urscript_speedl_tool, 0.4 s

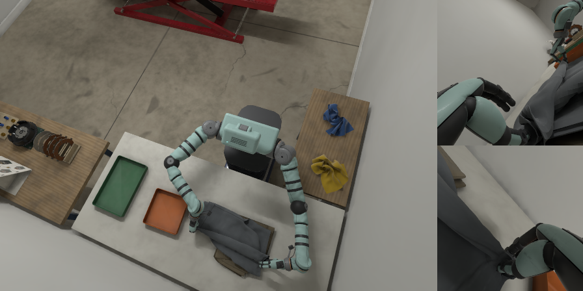R -294 1539 64, -3 100 -8, -38 -9 -92, 0, tips 13 32 105, 18 43 105, 3 41 105. L 98 1504 -113, -66 75 3, 74 64 19, 40, tips 13 -13 104, 18 -66 105, 4 -66 105. Base. Camera 1580, -9 93 36, 99 10 0

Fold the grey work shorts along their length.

speedl(in_tool([0.000, 0.000, 0.000, 0.00, 0.00, 0.00]), a=5) # right
rq_move(255) # right
set_thumb([0.000, 0.000, 0.000]) # right
set_index([0.000, 0.000, 0.000]) # right
set_middle([0.000, 0.000, 0.000]) # right
speedl(in_tool([0.021, -0.013, 0.011, 0.00, 0.00, 0.00]), a=5) # left
rq_move(127) # left
set_thumb([0.000, 0.000, 0.000]) # left
set_index([0.000, 0.000, 0.000]) # left
set_middle([0.000, 0.000, 0.000]) # left
set_base([0.000, 0.000, 0.000])
